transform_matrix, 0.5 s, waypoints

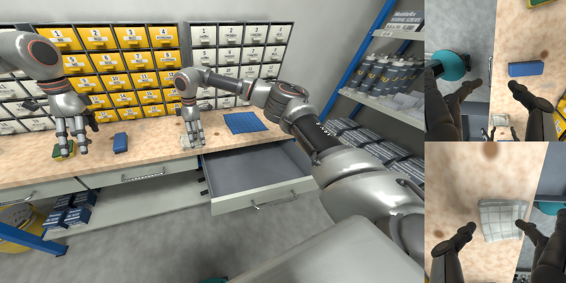R 651 -123 905, 3 0 -100, -100 0 -3, 72, tips 0 -45 146, 23 102 129, 0 44 147, -23 103 129. L 620 224 1014, 0 0 -100, 99 -11 0, 46, tips 0 33 145, 23 -102 129, 0 -31 147, -23 -103 129. Base. Camera 129 -29 1309, 70 -26 -66, -35 -94 0
right matrix: 0.004 -1.000 0.027 0.651 -1.000 -0.004 0.003 -0.123 -0.003 -0.027 -1.000 0.905; gripper: 0.072; thumb: 0.000 -0.045 0.146; index: 0.023 0.102 0.129; middle: 0.000 0.044 0.147; ring: -0.023 0.103 0.129
left matrix: 0.108 0.994 0.003 0.620 0.994 -0.108 0.002 0.224 0.003 0.003 -1.000 1.014; gripper: 0.046; thumb: 0.000 0.033 0.145; index: 0.023 -0.102 0.129; middle: 0.000 -0.031 0.147; ring: -0.023 -0.103 0.129
base: 0.000 0.000 0.000

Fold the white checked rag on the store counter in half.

right matrix: 0.051 -0.998 0.041 0.629 -0.999 -0.051 0.001 -0.141 0.001 -0.041 -0.999 0.901; gripper: 0.087; thumb: 0.000 -0.053 0.145; middle: 0.000 0.051 0.147
left matrix: 0.108 0.994 0.003 0.620 0.994 -0.108 0.003 0.224 0.003 0.003 -1.000 1.014; index: 0.023 -0.103 0.129; middle: 0.000 -0.031 0.146; ring: -0.023 -0.102 0.129
